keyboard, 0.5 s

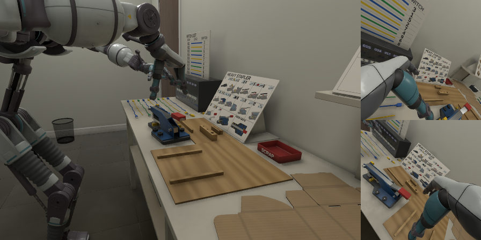R -35 143 784, 0 100 1, 77 0 64, 84, tips 22 -13 152, 22 128 153, 9 54 93. L -113 161 1355, 28 44 -85, -95 0 -31, 83, tips 22 14 152, 21 -125 154, 9 -55 93. Camera 385, 0 30 96, 100 0 0

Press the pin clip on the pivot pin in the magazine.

R> a22 r8 s34 e10 L> x1
